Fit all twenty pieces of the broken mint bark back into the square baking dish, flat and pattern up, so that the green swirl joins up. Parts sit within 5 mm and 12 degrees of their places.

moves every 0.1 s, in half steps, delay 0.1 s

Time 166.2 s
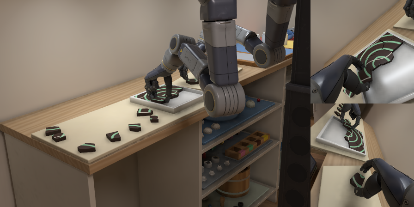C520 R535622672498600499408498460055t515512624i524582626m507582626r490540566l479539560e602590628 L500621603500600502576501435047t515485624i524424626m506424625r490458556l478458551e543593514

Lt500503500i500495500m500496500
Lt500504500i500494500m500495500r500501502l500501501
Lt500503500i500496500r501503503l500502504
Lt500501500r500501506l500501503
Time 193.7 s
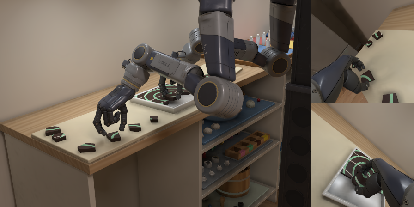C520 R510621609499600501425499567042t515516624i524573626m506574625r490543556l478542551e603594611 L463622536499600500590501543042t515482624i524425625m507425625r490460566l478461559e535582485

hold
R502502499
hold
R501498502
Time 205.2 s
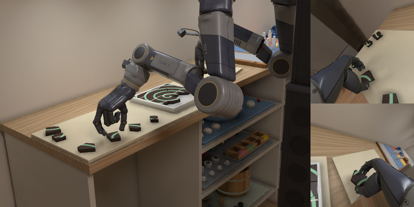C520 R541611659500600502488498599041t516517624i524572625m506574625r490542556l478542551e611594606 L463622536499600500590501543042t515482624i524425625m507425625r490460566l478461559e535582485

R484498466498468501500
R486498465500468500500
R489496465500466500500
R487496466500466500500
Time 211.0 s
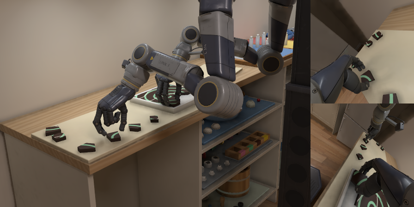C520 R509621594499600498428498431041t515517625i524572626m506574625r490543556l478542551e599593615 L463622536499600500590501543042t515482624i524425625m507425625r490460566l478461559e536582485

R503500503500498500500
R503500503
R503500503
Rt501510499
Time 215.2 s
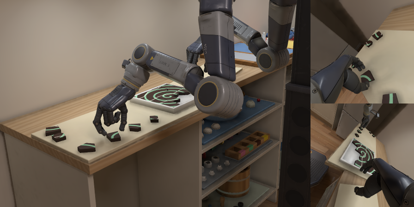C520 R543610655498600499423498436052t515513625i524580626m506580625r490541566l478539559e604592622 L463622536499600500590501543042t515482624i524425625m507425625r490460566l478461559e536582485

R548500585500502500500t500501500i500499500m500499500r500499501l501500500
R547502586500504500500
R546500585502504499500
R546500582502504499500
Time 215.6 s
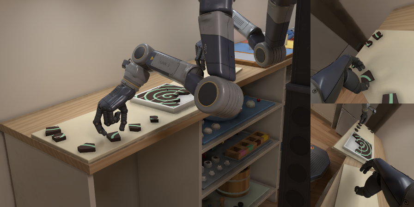C520 R553610674498600499422498438050t515514625i524579626m506579625r490540566l479539559e603589632 L463622536499600500590501543042t515482624i524425625m507425625r490460566l478461559e536582485

R546500582
R546500582502502499500t500501500
R547500580502504499500
R546502579
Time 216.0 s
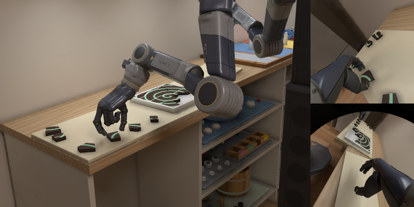C520 R563611692499600499420498440049t515515625i524579626m506579625r490540566l479539559e605583644 L463622536499600500590501543042t515482624i524425625m507425625r490460566l478461559e536582485

R546504579501502502500t500501500i500499500m500499500
R545506577501504502500
R542508574
R541506570502502499500
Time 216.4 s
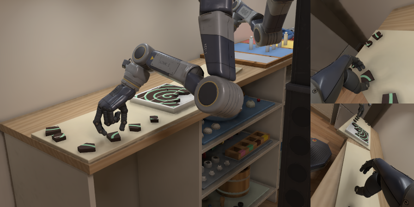C520 R573612710498600499419497441048t515516625i523578626m506578625r490540566l479539559e607573656 L463622536499600500590501543042t515482624i524425625m507425625r490460566l478461559e536582485

R539506564502502499500
R536514558
R534522552503502500500
R524528537
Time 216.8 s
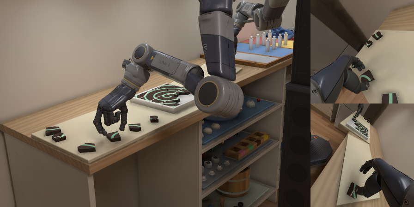C520 R581616723498600499418498442048t515516625i523578626m506578625r490540566l479539559e609559668 L463622536499600500590501543042t515482624i524425625m507425625r490460566l478461559e536582485

R514534520502502499500
R505526503
R502514496
hold
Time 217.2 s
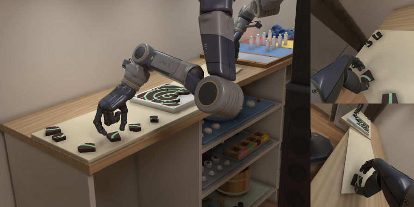C520 R583622726498600500418498443048t515516625i523578626m506578625r490540566l479539559e608551672 L463622536499600500590501543042t515482624i524425625m507425625r490460566l478461559e536582485

R500500497
hold
hold
hold
hold
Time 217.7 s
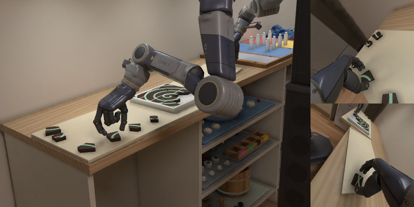C520 R583622726498600500418499443048t515516625i523578626m506578625r490540566l479539559e608550673 L463622536499600500590501543042t515482624i524425625m507425625r490460566l478461559e536582485

L502506496
L500510494
L500514494
L500514497
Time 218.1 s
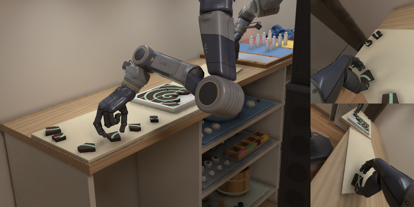C520 R583622726498600500418498443048t515516625i523578626m506578625r490540566l479539559e608550673 L463624536499600500590501543042t515482624i524425625m507425625r490460566l478461559e536582484

L500512497500500503500
L500512497
hold
hold
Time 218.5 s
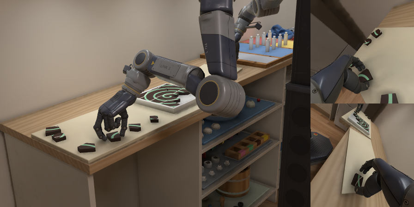C520 R583622726498600500418499443048t515516625i523578626m506578625r490540566l479539559e608550673 L463626536498600500590502543042t515482624i524425625m507425625r490460566l478461559e536581484

Lt500495500i500504500m500504500
Li500505500m500505500
Lt500495500i500505500m500505500
Lt500495500i500505500m500505500
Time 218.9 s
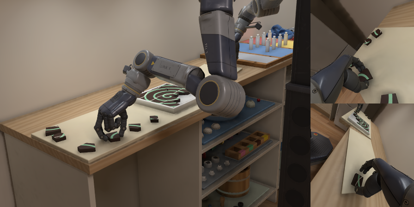C520 R583622726498600500418499443048t515516625i523578626m506578625r490540566l479539559e608550673 L463626536498600500590502543033t515478625i524429625m507429625r490460566l478461559e536581484

Lt500495500i500505500m500505500
Lt500499500i500501500m500501500
Lt501495499i500502499m500502499r500500499
Lt501490497i499504498m499503498r500500497l501499498
Li499504499l501499497
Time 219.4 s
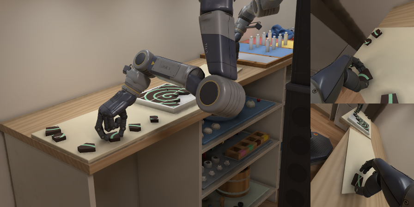C520 R583622726498600500418499443048t515516625i523578626m506578625r490540566l479539559e608550673 L463626536498600500590502543031t515477625i524431625m507431625r490460566l478461559e536581484

Lt501490498i499506499m500505499r500500497
Lr500500497l501500498
Lt500491499l501500498
Lr500500497l500500498
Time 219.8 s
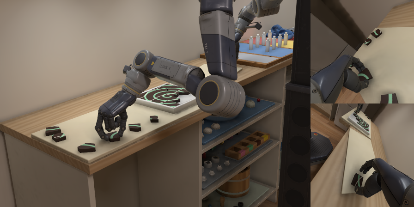C520 R583622726498600500418499443048t515516625i523578626m506578625r490540566l479539559e608550673 L463626536498600500590502543030t515476624i523431625m507432625r490460562l479460556e536581484

hold
Li500505499r500499497l500500498
hold
Lt501490498r500499498l500499498
hold
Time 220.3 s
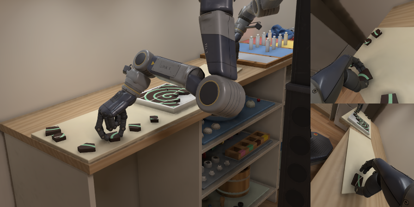C520 R583622726498600500418498443048t515516625i523578626m506578625r490540566l479539559e608550673 L463626536498600500590502543030t515476625i524431625m507432625r490459558l478460552e536581484

hold
L500500497r500499499l500499499
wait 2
Lr500499499e509506511
L500502497e528518526
Le539524540
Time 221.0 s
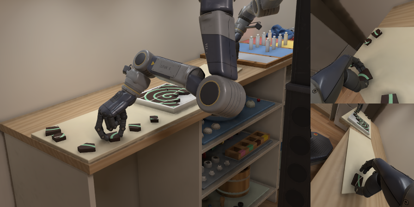C520 R583622726498600500418499443048t515516625i523578626m506578625r490540566l479539559e608550673 L463626535498600500590502543030t515476625i524431625m507432625r490458556l478459551e539583486

Le540524544
Le536520543
Le532516541
Le529514541
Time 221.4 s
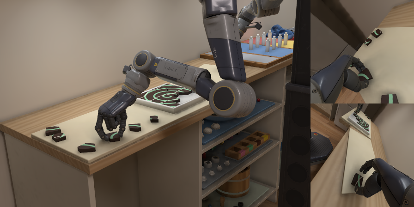C520 R583622726498600500418498443048t515516625i523578626m506578625r490540566l479539559e608550673 L463626535498600500590502543030t515476625i524431625m507432625r490458556l478459551e548587495

Le525512539
Le523510536
Le520508533
L500500497e516506531
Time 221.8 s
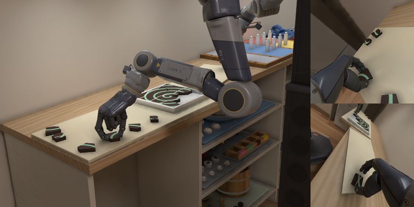C520 R583622726498600500418498443048t515516625i523578626m506578625r490540566l479539559e608551672 L463626535498600500590502543030t515476625i524431625m507432625r490458556l478459551e553589503

Le515504530
Le513504528
Le512504527
Le511504528
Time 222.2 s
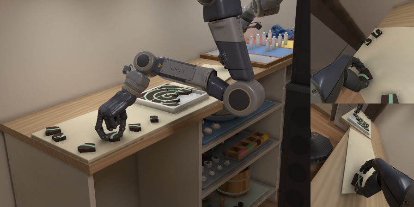C520 R583622726498600500418499443048t515516625i523578626m506578625r490540566l479539559e608550673 L463626535498600500590502543030t515476625i524431625m507432625r490458556l478459551e556590509

Le509502526
L500498497
L500494497
L502486499
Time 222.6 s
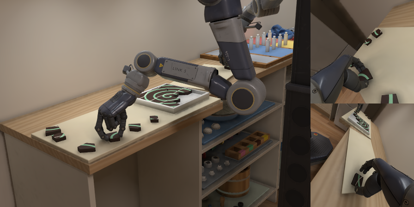C520 R583622726498600500418498443048t515516625i523578626m506578625r490540566l479539559e608550673 L463626535498600500590502543030t515476625i524431625m507432626r490458556l478459551e558591512

L502476499
L507468505502508499500
L513460515502516499500
L519464523500524500500
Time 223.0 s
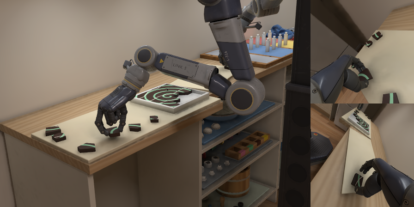C520 R583622726498600500418498443048t515516625i523578626m506578625r490540566l479539559e608550673 L464620537498600501592502539030t515476625i524431625m507432626r490458556l478459551e558591512

L522474529500530500500
L523484530500532500500
L523488530500534500500
L522490529500534500500
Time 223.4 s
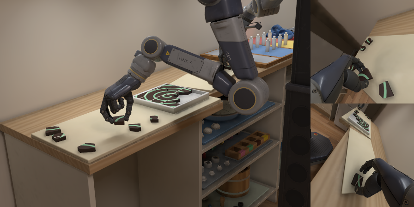C520 R583622726498600500418498443048t515516625i523578626m506578625r490540566l479539559e608550673 L469615543498600500599502517030t515476625i524431625m507432626r490458556l478459551e560589508

L522490529502532499500
L523494530502532499500
L522496532500532500500
L522496532500532500500
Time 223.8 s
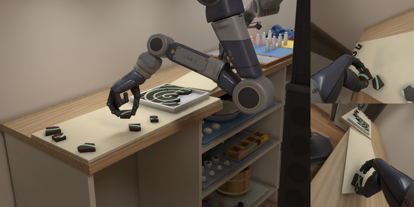C520 R583622726498600500418498443048t515516625i523578626m506578625r490540566l479539559e608550673 L474613551499600501600502492030t515476625i524431625m507432626r490458556l478459551e562587504

L523494530502532499500
L523496530502532499500
L522496532500534500500
L522496532501534502500
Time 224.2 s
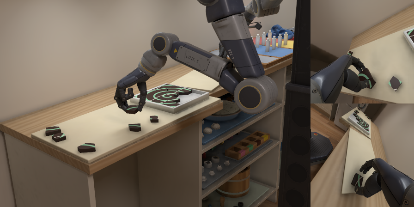C520 R583622726498600500418498443048t515516625i523578626m506578625r490540566l479539559e608550673 L479612558499600501594501467030t515476625i524431625m507432626r490458556l478459551e562587502

L523498530503532500500
L525498529502532499500
L523496530500532500500
L522496529500532500500
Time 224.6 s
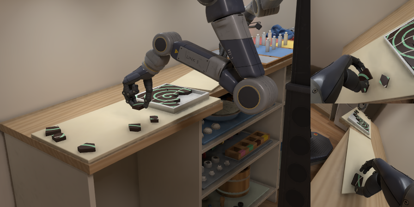C520 R583622726498600500418498443048t515516625i523578626m506578625r490540566l479539559e608550673 L484611565499600501583501445030t515476625i524431625m507432626r490458556l478459551e560587500

L520498530502532499500
L522500532502532499500
L523498530500532500500
L523498530500532500500
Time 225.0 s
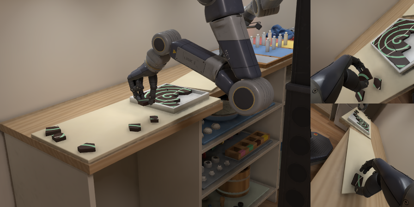C520 R583622726498600500418498443048t515516625i523578626m506578625r490540566l479539559e608550673 L489611573500600502567501426030t515476625i524431625m507432626r490458556l478459551e557588501

L523498530502532499500
L523498530502534499500
L523496530500534500500
L522498529500532500500
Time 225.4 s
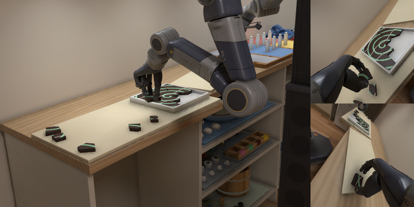C520 R583622726498600500418498443048t515516625i523578626m506578625r490540566l479539559e608550673 L494611580500600502546501411030t515476625i524431625m507432626r490458556l478459551e554590505

L523498530502532499500
L523498530500532500500
L523500530500532500500
L523500530502532499500
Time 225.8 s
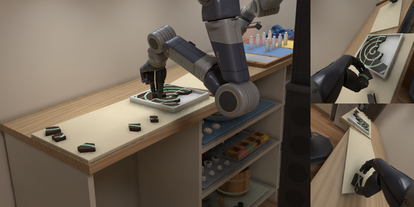C520 R583622726498600500418498443048t515516625i523578626m506578625r490540566l479539559e608550673 L500610587500600501522501403030t515476625i524431625m507432626r490458556l478459551e549592510

L523498530502532499500
L523500530500532500500
L523500530500532500500
L523500530500532500500
